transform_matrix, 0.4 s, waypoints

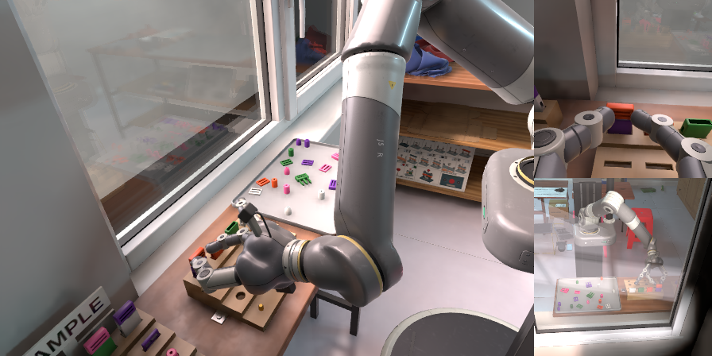R 588 359 100, 94 -3 -34, -4 -100 -1, 17, tips 0 -21 176, 30 119 162, 0 19 178, -30 125 157. Camera 271 692 552, 40 -72 -56, -90 -44 -8
matrix: 0.343 -0.042 0.938 0.588 -0.027 -0.999 -0.035 0.359 0.939 -0.014 -0.344 0.100; gripper: 0.017; thumb: 0.000 -0.021 0.176; index: 0.030 0.119 0.162; middle: 0.000 0.019 0.178; ring: -0.030 0.125 0.157

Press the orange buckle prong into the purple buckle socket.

matrix: 0.343 -0.043 0.938 0.592 -0.029 -0.999 -0.035 0.359 0.939 -0.015 -0.344 0.117; gripper: 0.011; thumb: 0.000 -0.017 0.176; index: 0.030 0.124 0.157; middle: 0.000 0.015 0.178; ring: -0.030 0.126 0.157
